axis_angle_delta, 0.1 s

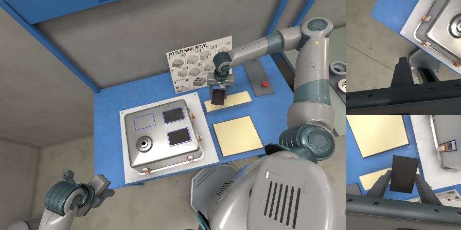R 467 -311 170, -10 3 -99, 78 62 -6, 69. L 400 400 309, 0 0 -100, 24 -97 0, 0. Base. Camera 199 104 1018, 38 -15 -91, -63 -77 -13

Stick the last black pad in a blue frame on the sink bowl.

right position: 3.2 6.7 2.9; rotation: -0.02 0.11 -0.99 10.4; gripper: 5.9
left position: 0.0 0.0 0.0; rotation: -0.99 0.14 0.06 0.1
base: 0.0 0.0 0.0
